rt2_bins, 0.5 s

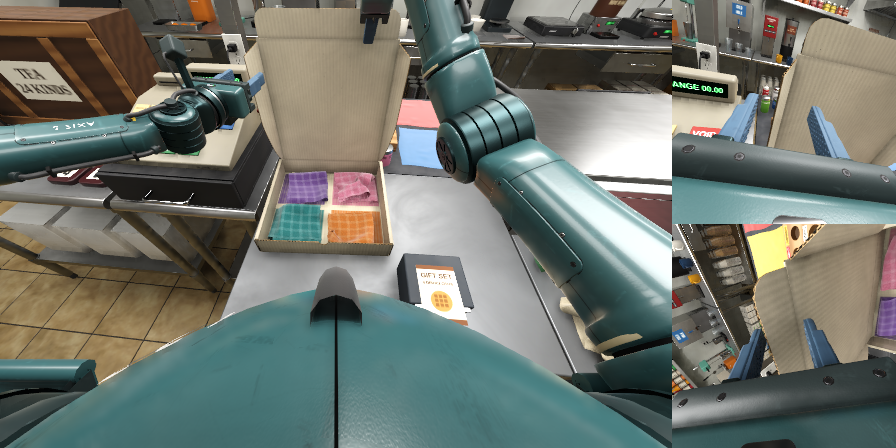R 694 -66 393, 70 -2 -71, -71 2 -70, 46. L 639 195 312, 97 -23 0, -23 -97 -1, 60. Base. Head 0 52. Camera 105 0 496, 62 0 -79, 0 -100 0

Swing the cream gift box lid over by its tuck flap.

0 124 128 125 128 128 128 195 128 128 128 128 128 128 117 128 128 128 128 128
